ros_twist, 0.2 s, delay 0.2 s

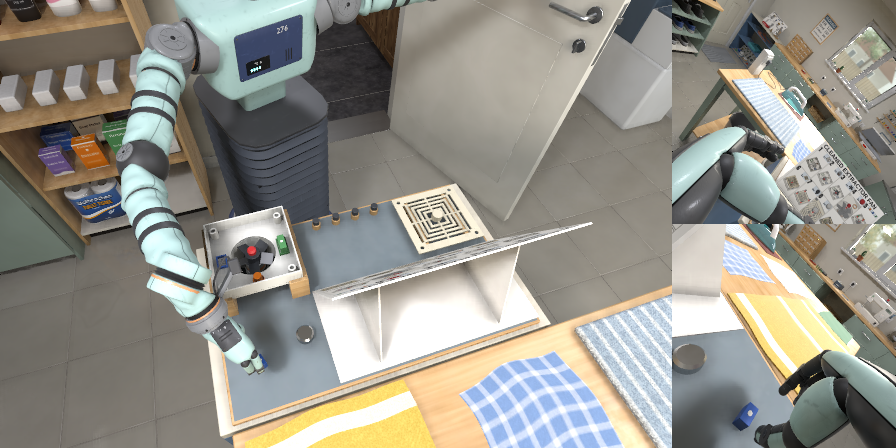R 710 -402 934, 0 9 -100, 100 5 0, 24, tips 13 14 104, 13 65 105, 5 37 62. L 468 415 1278, 31 -95 -10, -86 -32 40, 81, tips 13 10 103, 18 -89 104, 3 -89 105. Base. Camera 984 -410 1630, -49 34 -80, 58 82 -1

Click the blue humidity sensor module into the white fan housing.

right_twist: {linear: {x: -0.003, y: 0.013, z: -0.062}, angular: {x: 0.00, y: 0.00, z: -0.04}}
right_gripper: {position: 0.024}
right_thumb: {thumb_x: 0.000, thumb_y: 0.000, thumb_z: 0.000}
right_index: {index_x: 0.000, index_y: 0.000, index_z: 0.000}
right_middle: {middle_x: 0.000, middle_y: 0.000, middle_z: 0.000}
left_twist: {linear: {x: 0.000, y: 0.000, z: 0.000}, angular: {x: 0.00, y: 0.00, z: 0.00}}
left_gripper: {position: 0.081}
left_thumb: {thumb_x: 0.000, thumb_y: 0.000, thumb_z: 0.000}
left_index: {index_x: 0.000, index_y: 0.000, index_z: 0.000}
left_middle: {middle_x: 0.000, middle_y: 0.000, middle_z: 0.000}
cmd_vel: {linear: {x: 0.000, y: 0.000}, angular: {z: 0.00}}
